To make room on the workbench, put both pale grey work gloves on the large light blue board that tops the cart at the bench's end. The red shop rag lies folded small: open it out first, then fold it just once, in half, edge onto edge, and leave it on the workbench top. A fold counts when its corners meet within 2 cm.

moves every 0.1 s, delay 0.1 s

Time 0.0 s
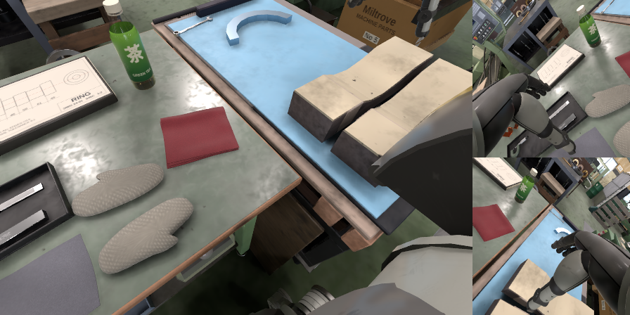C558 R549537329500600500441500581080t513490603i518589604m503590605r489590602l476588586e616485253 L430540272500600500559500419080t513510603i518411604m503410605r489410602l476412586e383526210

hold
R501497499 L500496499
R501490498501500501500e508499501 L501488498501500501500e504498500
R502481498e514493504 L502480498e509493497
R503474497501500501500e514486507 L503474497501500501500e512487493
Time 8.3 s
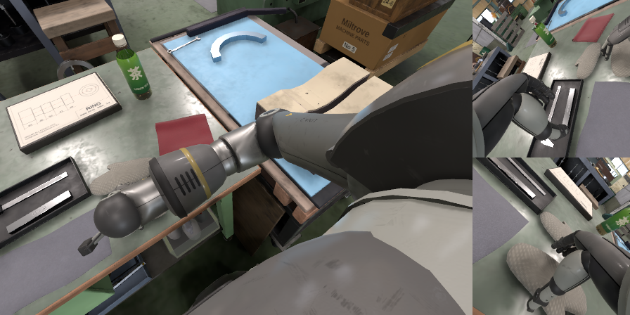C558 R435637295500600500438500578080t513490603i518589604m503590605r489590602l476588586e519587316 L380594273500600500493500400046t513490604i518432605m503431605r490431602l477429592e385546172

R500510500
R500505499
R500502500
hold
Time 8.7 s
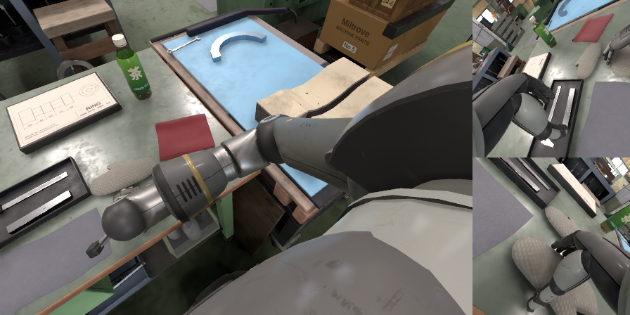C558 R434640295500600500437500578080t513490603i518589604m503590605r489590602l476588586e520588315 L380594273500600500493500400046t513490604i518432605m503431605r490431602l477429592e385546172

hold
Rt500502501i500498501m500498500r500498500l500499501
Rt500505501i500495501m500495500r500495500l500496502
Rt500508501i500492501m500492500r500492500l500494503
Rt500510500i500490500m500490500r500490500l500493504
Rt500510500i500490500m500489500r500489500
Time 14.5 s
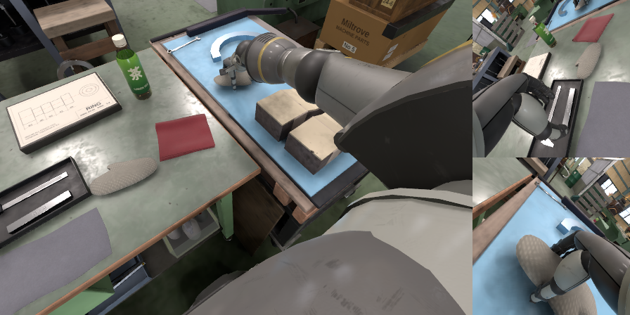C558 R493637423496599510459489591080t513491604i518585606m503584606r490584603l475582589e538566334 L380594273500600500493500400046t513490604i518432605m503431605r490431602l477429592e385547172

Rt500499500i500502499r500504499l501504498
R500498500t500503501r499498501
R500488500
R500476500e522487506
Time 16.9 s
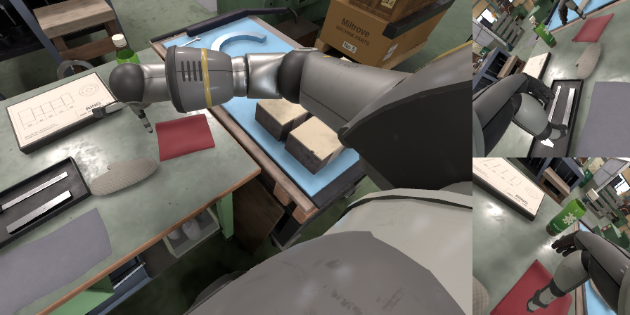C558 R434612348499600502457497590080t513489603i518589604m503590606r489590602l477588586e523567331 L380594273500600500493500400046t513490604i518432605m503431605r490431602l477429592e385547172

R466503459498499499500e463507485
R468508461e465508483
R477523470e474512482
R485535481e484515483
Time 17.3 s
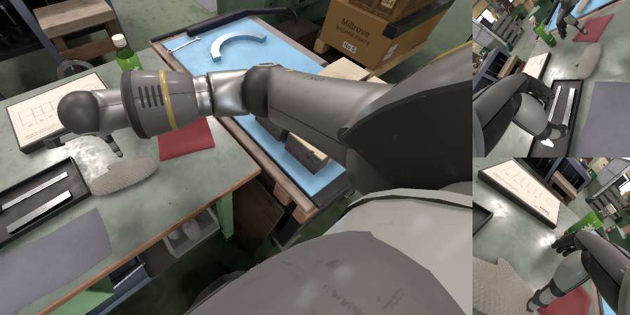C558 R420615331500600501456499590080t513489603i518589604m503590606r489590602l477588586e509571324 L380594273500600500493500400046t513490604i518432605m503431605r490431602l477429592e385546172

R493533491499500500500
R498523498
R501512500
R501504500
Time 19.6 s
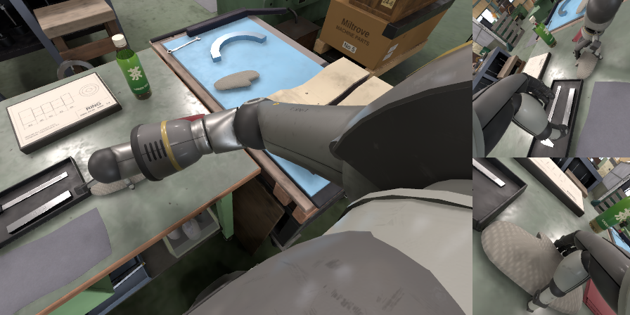C558 R421641326500600501452499587080t513492604i518585605m503590605r489588602l477587586e510580318 L380594273500600500493500400046t513490604i518432605m503431605r490431602l477429592e385547172

Rt500513501i500488501m501487501r500490500l500493504
Rt500514500i500488500m500486501r500489500
Rt500514500i500487500m500486501r500489500l500495502
Rt500514500i500488500m500487500r500489500l500493502
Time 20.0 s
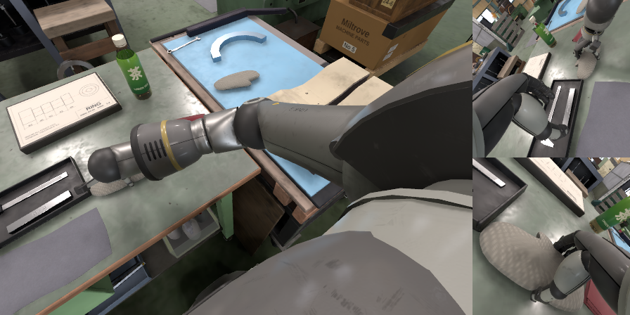C558 R421641326500600501451499587061t512502604i518574605m503579605r489576602l477580590e510580318 L380594273500600500493500400046t513490604i518432605m503431605r490431602l477429592e385547172

Rt500500501i500500501m500488500r500489500l500491502
Rt500506500i500498500m500500501r500495500l500492501
Rt502524497i500488499m500499500l500494500
Rt503543489i500479496m500495499
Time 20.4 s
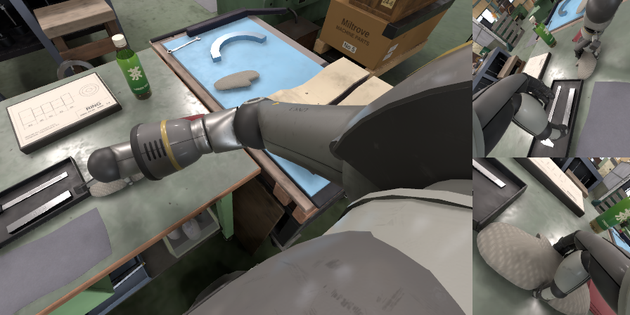C558 R421641326499600500451499587053t512504605i518570605m503569605r489567602l477570592e510580318 L380594273500600500493500400046t513490604i518432605m503431605r490431602l477429592e385547173

Rt505548483i499474494m500491498r500499500
R502503498t504540482i499476493m500487497r500495500l500496500
R507501489t502519492i500484496m500489499r500492500l500492500
R511500482t499500502i500493499r500490500l500489500
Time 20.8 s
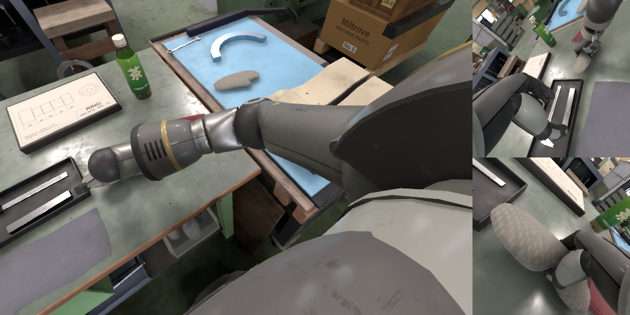C558 R422641324500600500451500587000t516546594i517550602m503559603r489565602l477567592e511581318 L380594273500600500493500400046t513490604i518432605m503431605r490431602l477429592e385546172

R512498479t499493506i500496501m500498502r500490500l500489500
R512494479t498491506i500498501r500492500l500491500
R510482481t499492504i500499501m500501501r500494500l500493500e506497505
R507469486t499495502i500499500e503491509
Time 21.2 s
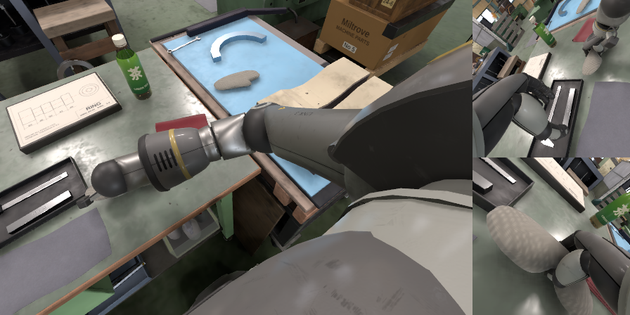C558 R427639315500600500451500587006t514534602i517551604m503556604r489553603l476556592e515582318 L380594273500600500493500400046t513490604i518432605m503431605r490431602l477429592e385546172

R504458494t499497501i500499500r500497500l501496500e501486511
R505453502t499499501m500501501e502483514
R511454512t499500501i500499501e509481517
R520463521t500501500i500499500e520483519
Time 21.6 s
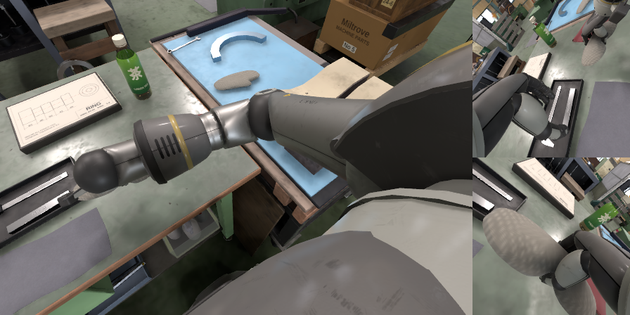C558 R430620314500600500451500587016t513526604i517553605m503557605r489550603l477553592e517575325 L380594273500600500493500400046t513490604i518432605m503431605r490431602l477429592e385547172

R528477531e531485518
R533490536e540488516
R535497538e543489513
R536500539t500503500e543489510
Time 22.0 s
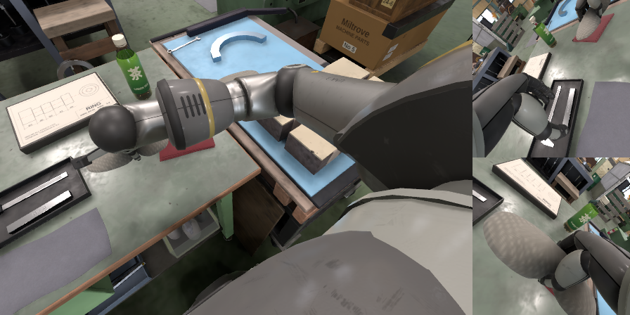C558 R442611328500600500451500587020t513523605i517554605m503557605r489550603l477553592e533569332 L380594273500600500493500400046t513490604i518432605m503431605r490431602l477429592e385547172

R536500539i500497500e543488507
R536500539e541487504
R535500538500501500500e539486502
R535501538e537486501
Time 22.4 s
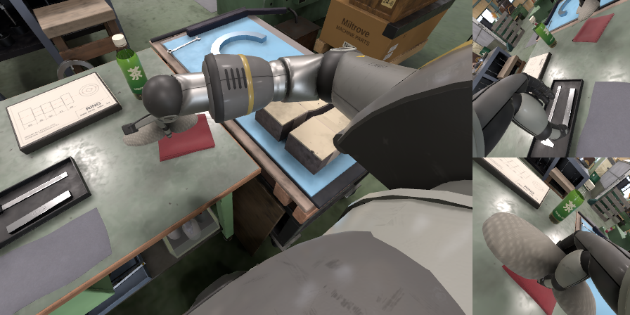C558 R458611345500600500452500588021t513522605i518555606m503557605r489550603l477553592e551563334 L380594273500600500493500400046t513490604i518432605m503431605r490431602l477429592e385546172

R536501539e535486499
R536500539e533486497
R536499538e530486496
R536500538e526486496
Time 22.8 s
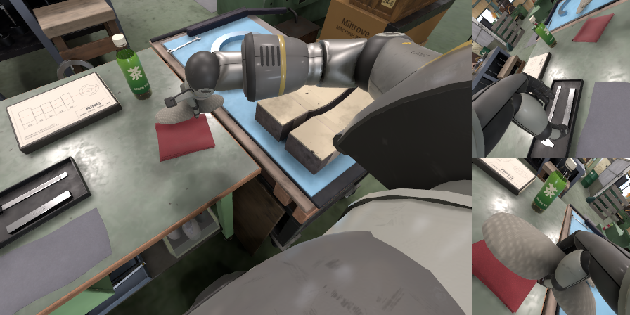C558 R474611362500600500452500588021t513522605i518555606m503557605r489550603l477553592e566557333 L380594273500600500493500400046t513490604i518432605m503431605r490431602l477429592e385546172

R535501539
R535500539
R536500538
R536500538
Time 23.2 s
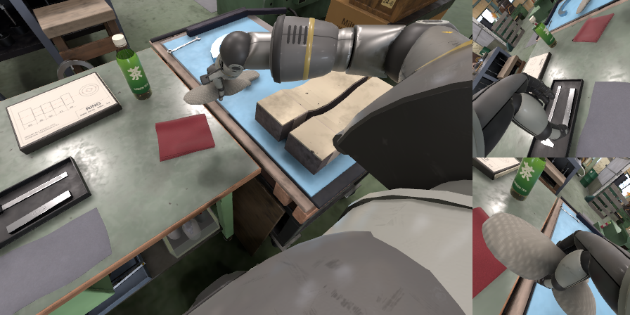C558 R490611380500600500452500588021t513522605i518555606m503557605r489550603l477553592e575552331 L380594273500600500493500400046t513490604i518432605m503431605r490431602l477429592e385546172

R536500539500501500500
R536501539
R535506538e503494500
R532514535
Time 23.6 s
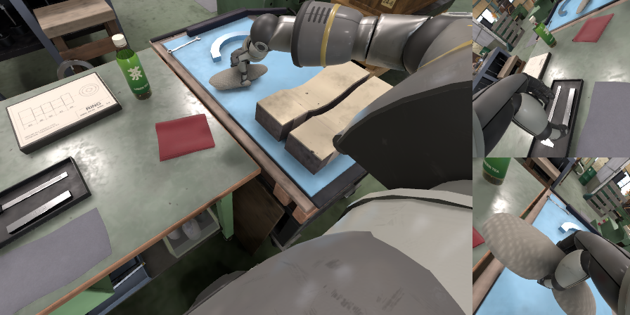C558 R505612397500600500453500588021t513522605i518555606m503557605r489550603l477553592e578549330 L380594273500600500493500400046t513490604i518432605m503431605r490431602l477429592e385547172

R524527527
R515540516
R507544508
R502540502
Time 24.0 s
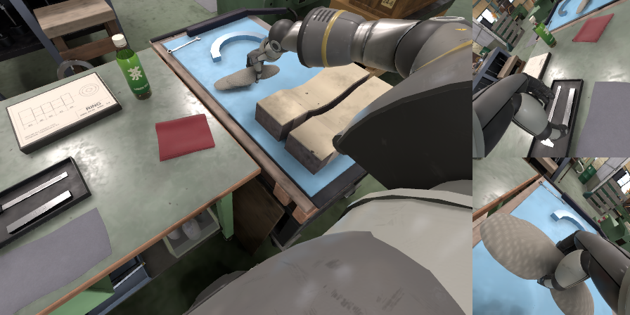C558 R515626407500600499453500588021t513522605i518555606m503557605r489550603l477553592e573555331 L380594273500600500493500400046t513490604i518432605m503431605r490431602l477429592e385547172

R500531499
R500520500
R500509500
hold
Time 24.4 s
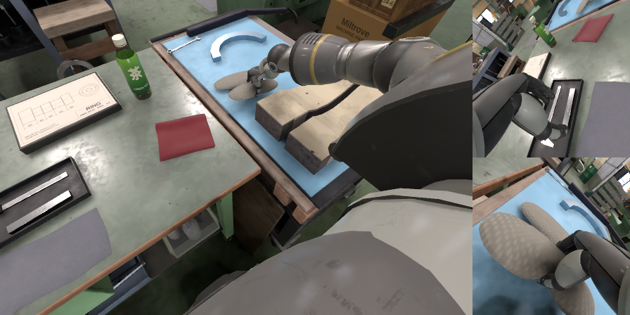C558 R515637407500600500453500588021t513522605i518555606m503557605r489550603l477553592e570560330 L380594273500600500493500400046t513490604i518432605m503431605r490431602l477429592e385546172

hold
R500500500
Rt499504499i500498499m500501500r500501500l500499500
Rt499493501i500509502m500510502r500512502l499510501
Rt499477500i500525501m500524501r500528502l497524499
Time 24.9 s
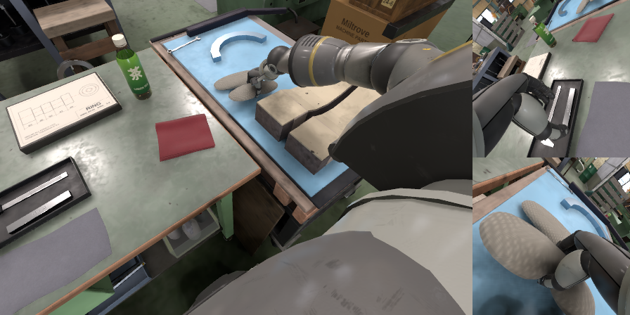C558 R515638407500600500453500588026t513520605i518557606m503559606r489553603l476555593e570560330 L380594273500600500493500400046t513490604i518432605m503431605r490431602l477429592e385547172

Rt500470498i500530498m500529500r501534500l500531494
Rt500475496i500525495r501524499l501522494
Rt501483495i500517494m500512498r500515497l502512495
Rt500494498i500507498r500507498
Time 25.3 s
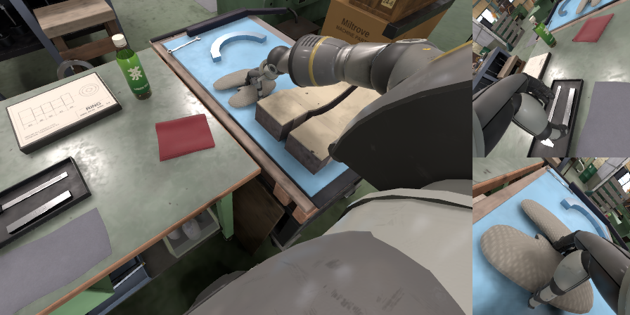C558 R515638407500600500453500588080t513488603i518590603m503588606r490586604l476585587e570560330 L380594273500600500493500400046t513490604i518432605m503431605r490431602l477429592e385547172

Rt500501500i500500501l501503498
Ri500496502l500502499
hold
hold
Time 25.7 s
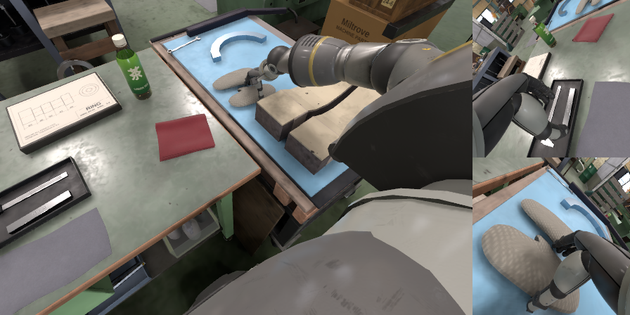C558 R515638407500600500453500588080t513489603i518590604m503590605r490590602l476588586e570560330 L380594273500600500493500400046t513490604i518432605m503431605r490431602l477429592e385547172

hold
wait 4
R500497500
R500489500
R500479500
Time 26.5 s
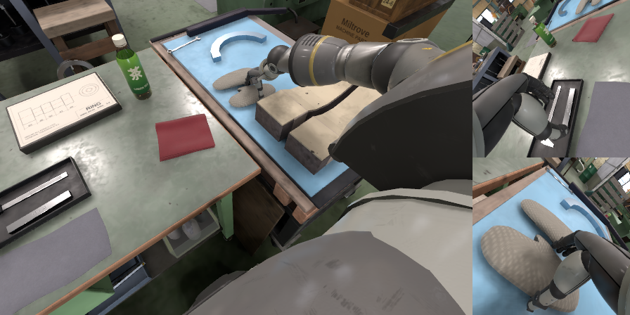C558 R515635407500600500453500588080t513489603i518589604m503590605r490590602l476588586e570559330 L380594273500600500493500400046t513490604i518432605m503431605r490431602l477429592e385547172

R500468500
R498461498500498500500
R492460493500494500500e513480501
R485466488500490500500e509483501
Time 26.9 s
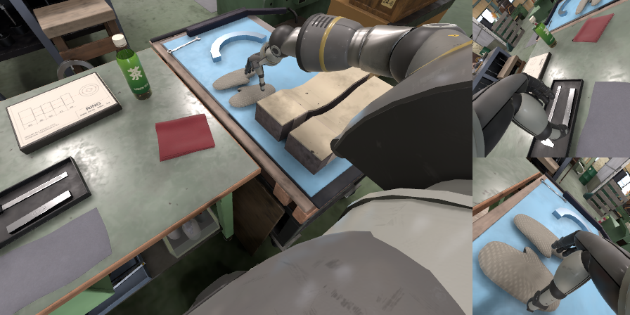C558 R513620406500600500449500586080t513489603i518589604m503590605r490590602l476588586e576552330 L380594273500600500493500400046t513490604i518432605m503431605r490431602l477429592e385546172

R480479483500487500500e504491500
R477491481500486500500e500497501
R478498482499486500500
R480500484499487500500
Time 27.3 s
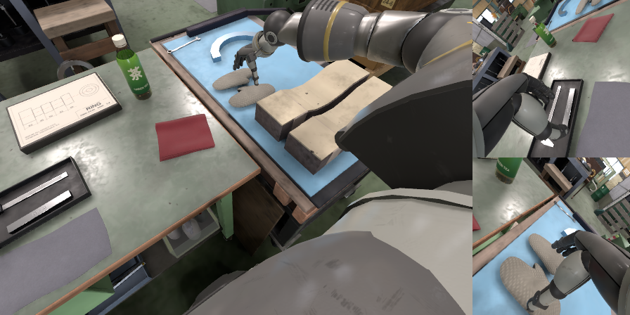C558 R504614398500600500433500574080t513489603i518589604m503590605r490590602l476588586e577550331 L380594273500600500493500400046t513490604i518432605m503431605r490431602l477429592e385547172

R485499488500490500500
R491500492500494500500
R496500497500497501500
R499501499
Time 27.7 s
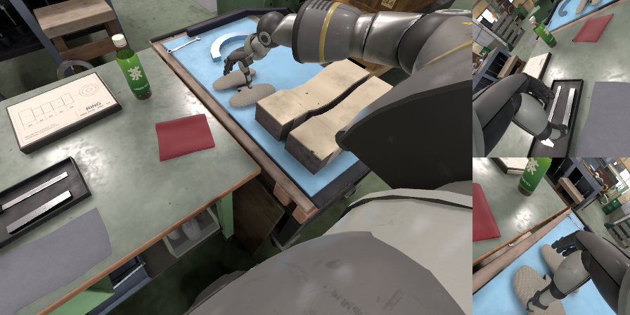C558 R500614394500600500425500566080t513489603i518589604m503590605r490590602l476588586e576550331 L380594273500600500493500400046t513490604i518432605m503431605r490431602l477429592e385546172

R501500500500500500500
hold
R500500500
R499500499t500507501i500498500m500498500r500498500l500499501
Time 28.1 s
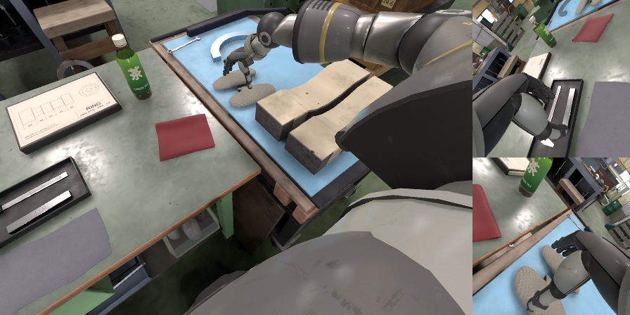C558 R500614394500600500425500566080t513489603i518589604m503590605r490590602l476588586e576550331 L380594273500600500493500400046t513490604i518432605m503431605r490431602l477429592e385546172

R493501494500497500500t500511501i500495501m500494500r500495500l500496502 L503502504
R486501489500493500500t500513501i500492501m500491500r500492500l500494503 L506504508
R478502483500488500500t500512501i500491501m500489501r500490500l500493504 L508506511500501500500
R473502478500485500500t500507500i500490500m500489500r500489500 L510508514
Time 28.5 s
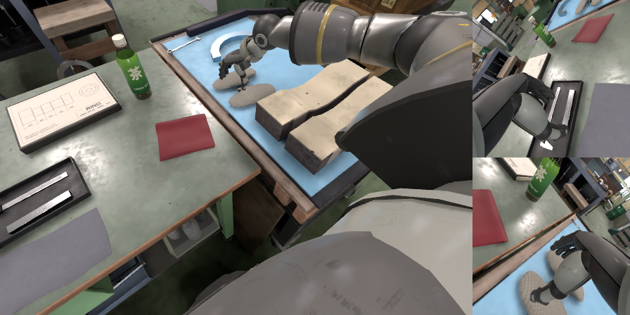C558 R494614389500600500419500558066t513502604i518581605m503581605r490582602l476582589e574551332 L382595276500600500493500400046t513490604i518432605m503431605r490431602l477429592e384549175

R470502474500483500500t500506500i500489500m500489500r500489500l501494503 L512510518500501500500
R470502474500483500500t500504500i500491500m500495500r500495500l501493502 L514511521500501500500
R470502475499483500500t500504500i500496500m500495500r500496500l500492502 L516511522500502500500
R470502475500483500500t500505500i500498500m500499500r500497500l500496501e483503505 L517511522
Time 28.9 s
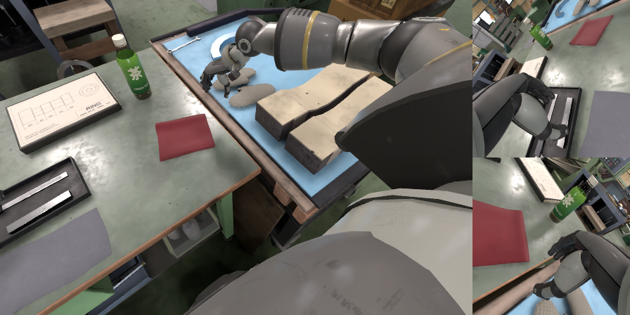C558 R481615378500600500407500536049t513509604i518570605m503572605r490572602l478572592e569554333 L388600285500600500491500400046t513490604i518432605m503431605r490431602l477429592e384556183

R469502475500483501500t501517498i500493499m500495499l499499499 L516512522500501500500
R469502474500483500500t500501500i500499500m500499500l499503499 L516512522500501500500
R470503474500483500500t500496500m500499500r500499500l499501499 L516512523500502500500e502512523
R470502475500482500500l499502499 L516512523
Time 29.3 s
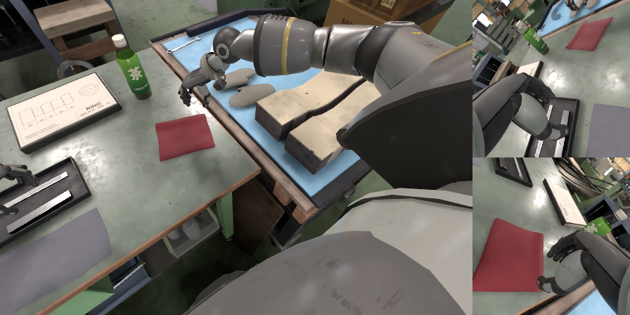C558 R467616367500600500401500510041t513514604i518568605m503569605r490570602l478569593e560556335 L395606295500600500489500401046t513490604i518432605m503431605r490431602l477429592e385563194

R470502475500482500500l499502499 L516512522500501500500
R469502474500483500500l499503498 L516512522500502500500
R469504474499483500500l499503498 L515511521
R470508475499484500500l499503498e471507501 L514510520501501501500
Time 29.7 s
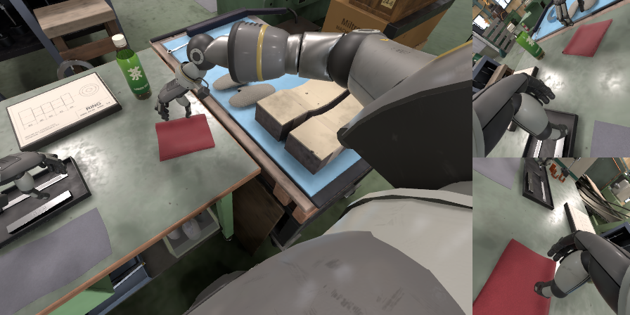C558 R454618355500600500401500483046t513510604i518569605m503569605r490569602l478568593e548560336 L402611304500600500487500401046t513490604i518432605m503431605r490431602l477429592e387568204

R476519480500487500500l499503498e473510498 L512509517
R482528486500490500500l499503498e478514494 L510507514500501500500
R491527491l499503498 L508505510
R497520497l499503498 L505504507
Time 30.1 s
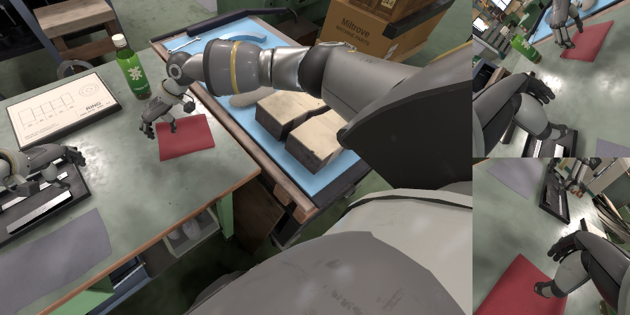C558 R446627348500600499405500468046t513510604i518569605m503569605r490569602l478568593e539565334 L406614311500600500485500401046t513490604i518432605m503431605r490431602l477429592e390571210

R500511500501500501500l499503498 L503502503
Rl499503498
R501500500500500500500l499503498
Rl499503498
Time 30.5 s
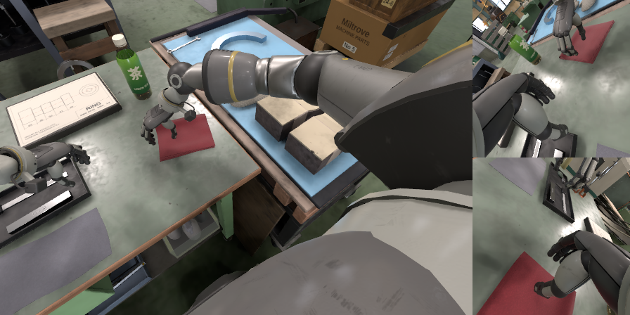C558 R446630348499600500405499468046t513510604i518569605m503569605r490569602l478568593e538567333 L407614311500600500485500401046t513490604i518432605m503431605r490431602l477429592e390572211

R501501500l499503498
R506507498500499500500l499503498
R511514496l499503498
R510518496500499500500l499503498
R507518497l499503498
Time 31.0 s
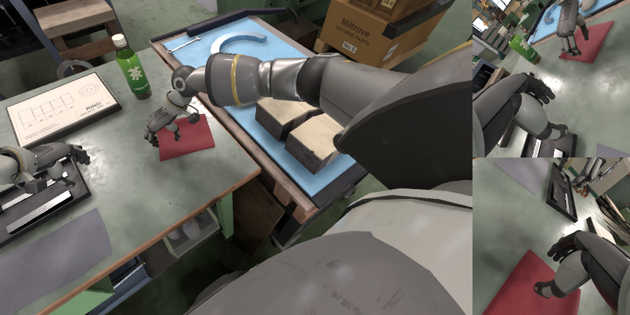C558 R449634347499600500406499467046t513510604i518569605m503569605r490569602l478568593e540569332 L407614311500600500485500401046t513490604i518432605m503431605r490431602l477429592e390572211

R503514499l499503498
R501509499l499503498
Rl499503498
R500501500l499503498
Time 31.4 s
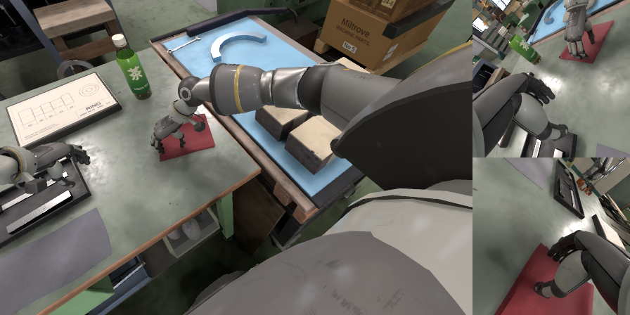C558 R450639347499600500406499467046t513510604i517569605m503569605r490569602l478568593e540571331 L407614311500600500485500401046t513490604i518432605m503431605r490431602l477429592e390572211

Rl499503498
Rl499503498
Rt500502500i500498500m500498500r500498500l499506498
R500501500t500506500i500495500m500495500r500495500l499503498
Rl499502498
Ri500495500m500495500r500495500
Rt500504500i500495500m500495500r500495500
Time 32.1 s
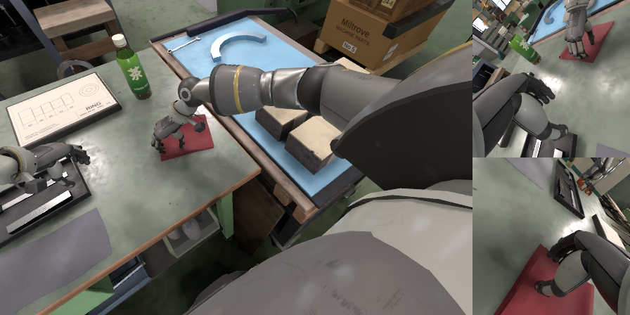C558 R450639347499600500406499467038t513514604i517565605m503565605r490565602l477569593e540571331 L407614311500600500485500401046t513490604i518432605m503431605r490431602l477429592e390572211

Rt500504500i500495500m500495500r500495500l500498499
Ri500495500m500495500r500495500l500495500
Rt500504500i500494500m500495500r500495500l500494500
Rt500504500i500494500m500495500r500494500l500494500
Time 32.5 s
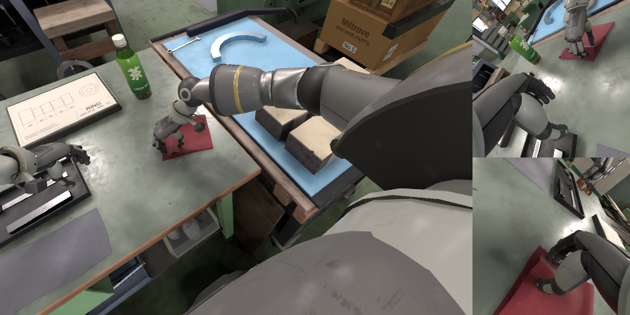C558 R450639347499600500406499467031t513516604i517560606m503560605r490559602l477567592e540571331 L407614311500600500485500401046t513490604i518432605m503431605r490431602l477429592e390572211

Rt500504500i500494500m500495500r500494500l500494500
Rt500504500i500493500m500495500r500494500l500494500
Rt500505500i500493500m500495500r500494500l500495500
Rt500505500i500492499m500495500r500494500l500495500
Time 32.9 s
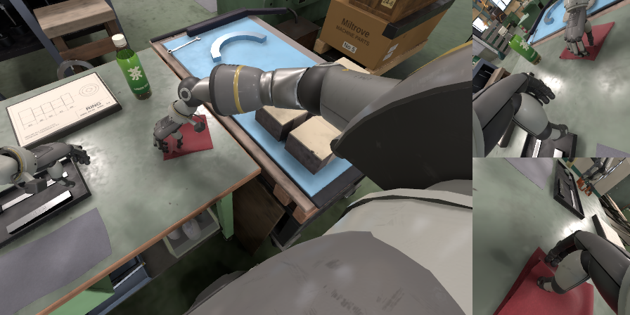C558 R450639347499600500406499467022t513519605i517554606m503555605r490552602l477559592e540571331 L407614311500600500485500401046t513490604i518432605m503431605r490431602l477429592e390572211

Rt500505500i500492499m500495500r500494500l500495500
Rt500506500i500492499m500494500r500494500l500495500
Rt500506500i500493500m500494500r500494500l500495500
Rt500506500i500494500m500494500r500494499l500495500
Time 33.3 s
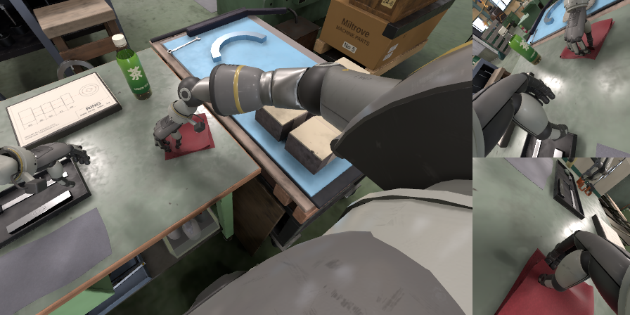C558 R450639347499600500406499467010t512524605i518546606m503549606r490545603l477553592e540571331 L407614311500600500485500401046t513490604i518432605m503431605r490431602l477429592e390572211

Rt500506500i500493499m500494500r500494499l500495500
Rt500507499i500494498m500494499l500495500
Rt500507500m500494500l500495500
Rt501506498m500499499l500494500
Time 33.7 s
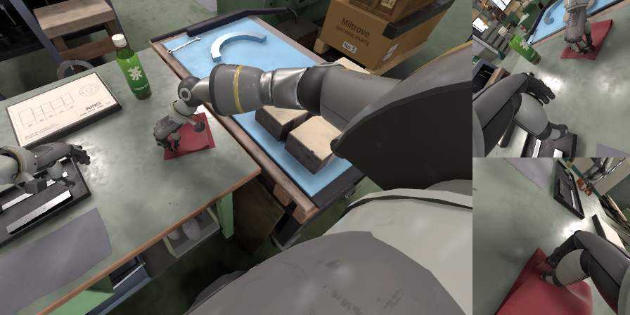C558 R450639347499600500406499467001t512528605i518540605m503542605r489539602l477547592e540571331 L407614311500600500485500401046t513490604i518432605m503431605r490431602l477429592e390572211

Rt501514496i499493498m500497499l500493500
Rt502521492i498490495m501495497
Rt503523491i498488494m501494497
R500500500 L501500502
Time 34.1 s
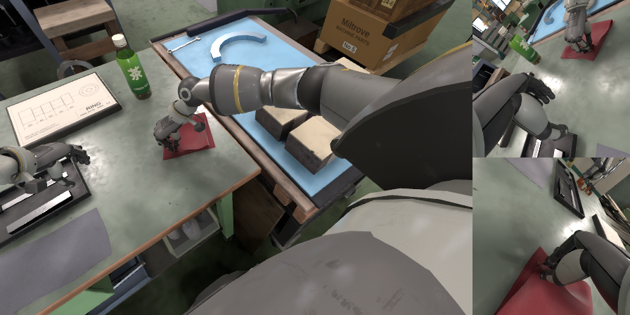C558 R450639347499600500406499467000t511530605i515541605m504541605r490538602l476540592e540571331 L407614311500600500485500401046t513490604i518432605m503431605r490431602l477429592e390572211

R501493503500503500500 L507502508500497500500
R503485506500506500500 L515504516500492500500
R506478510500509500500i498488495 L524506526500487500500
R508477513500512500500e515483507 L530507533500484500500
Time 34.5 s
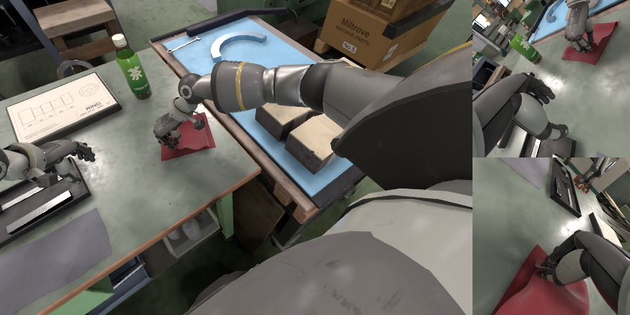C558 R451635348500600500404500473000t512530605i519540605m504541605r490538602l477540592e544568333 L412616316500600500494500400046t513490604i518432605m503431605r490431602l477429592e394576219

R510482518500514500500 L533508536501482500500
R512489521500516500500 L534508537501481500500
R513496523500516500500 L536511537500483500500e534512543
R514500525500516500500 L537514537500485501500
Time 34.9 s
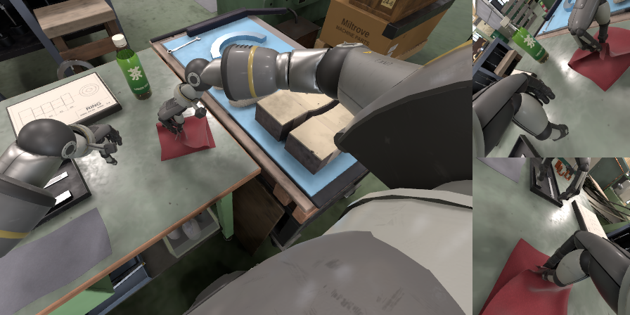C558 R456628357500600500400500495000t510530605i515541605m504541605r490538602l477539592e550563334 L426619333500600501521501402046t513490604i518432605m503431605r490431602l477429592e408583237

R514502524500515500500 L535518533501490501500
R513502520500513500500 L533521527501495500500
R509501515500510500500 L525519519500498500500
R506501511500507500500 L517513513
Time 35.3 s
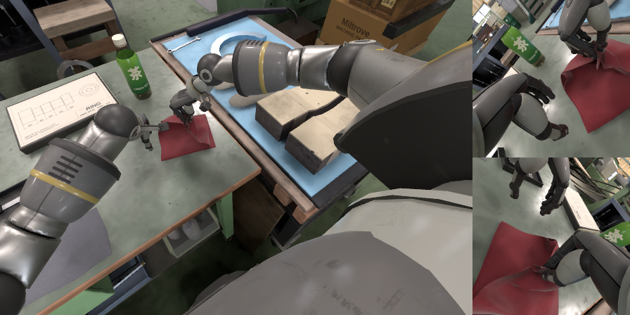C558 R461629366500600500401500516000t510530605i515541605m504541605r490538602l477539592e553563334 L441627346500600501533501406046t513490604i518432605m503431605r490431602l477429592e423585249

R503501506 L508507506
hold
hold
hold
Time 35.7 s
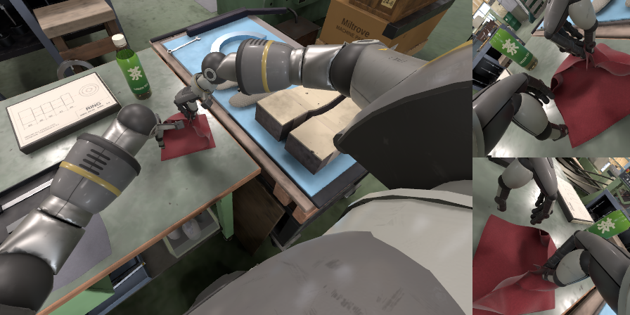C558 R463629368499600500402500520000t510530605i515541605m504541605r490538602l477539592e553563334 L444630348500600501533501406046t513490604i518432605m503431605r490431602l477429592e425585251

L500500500
hold
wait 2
L503507501
L506514501
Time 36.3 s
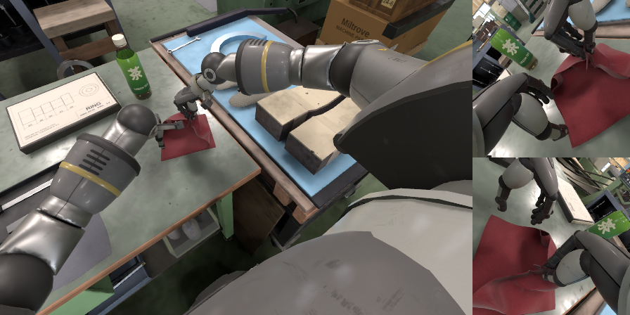C558 R462629368500600500402500520000t510530605i515541605m504541605r490538602l477539592e553563334 L444631349500600501533501406046t513490604i518432605m503431605r490431602l477429592e426586251

L506517500
L503516501
L501512500
L500508500
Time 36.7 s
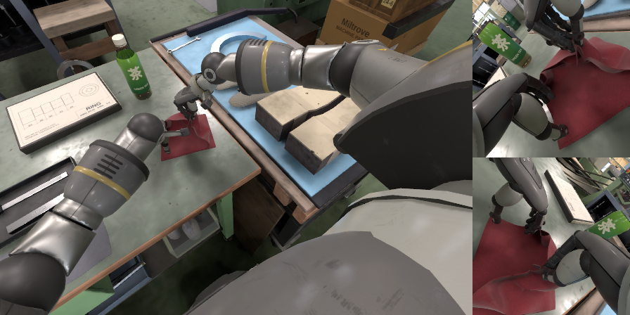C558 R462629368500600500402500520000t510530605i515541605m504541605r490538602l477539592e553563334 L446638349500600501533501406046t513490604i518432605m503431605r490431602l477429592e428588251

L500506500
L500505500
L500503500
hold
